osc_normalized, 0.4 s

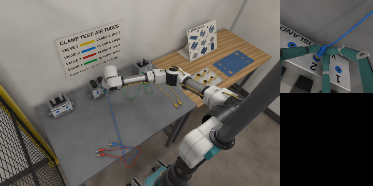R 716 91 916, 32 1 -95, -3 100 0, 8, tips 0 -21 198, 5 1 199, -4 1 200. Base. Camera -48 444 1955, 47 -42 -78, -59 -81 8

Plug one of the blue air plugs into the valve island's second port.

[0.000, 0.000, 0.000, 0.000, 0.000, 0.000, 0.80, 0.000, -0.013, 0.003, 0.000, 0.000, 0.000, -0.009, 0.009, 0.005, 0.000, 0.000, 0.000]
